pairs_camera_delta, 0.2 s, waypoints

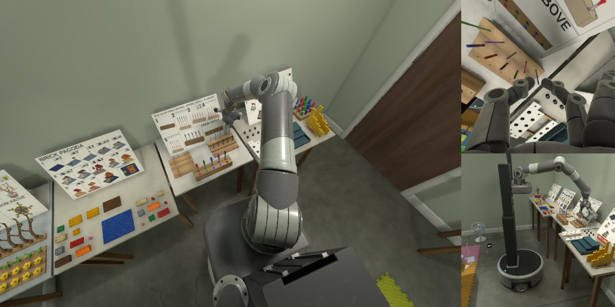R -5 -174 1179, -1 43 90, 38 -83 41, 12, tips 0 -19 176, 30 121 160, 0 16 178, -30 124 157. Base. Head -20 58. Camera 1811, 0 -53 -85

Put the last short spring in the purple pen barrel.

position x=+0 y=-2 z=-2 grip=+1 thumb thumb_x=+0 thumb_y=+0 thumb_z=+0 index index_x=+0 index_y=+4 index_z=-4 middle middle_x=+0 middle_y=+0 middle_z=+0 ring ring_x=+0 ring_y=+0 ring_z=+0 | base forward=+0 left=+0 turn_left=+0.0
